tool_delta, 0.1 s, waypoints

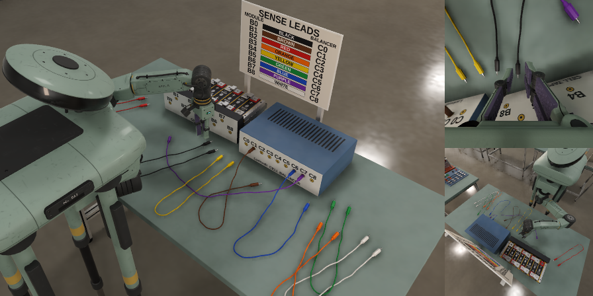R -70 1072 1294, 0 100 0, -53 0 85, 22. Base. Camera 1138, 0 67 75, 100 0 0

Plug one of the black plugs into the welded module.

R500500507500500500500 B500500500
